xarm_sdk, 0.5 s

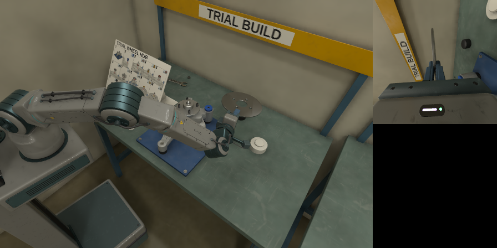R 699 -380 229, 93 34 -12, -13 1 -99, 5. Base. Camera 94 -734 882, 46 50 -73, 74 -67 1
arm.set_servo_cartesian([699.4, -379.6, 229.1, -97.0, 2.9, -70.5])
arm.set_gripper_position(38)
base.move(0.0, 0.0, 0.0)

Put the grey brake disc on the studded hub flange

arm.set_servo_cartesian([660.1, -319.2, 251.4, -92.9, 2.4, -50.4])
arm.set_gripper_position(0)
base.move(0.1, 0.0, 0.0)
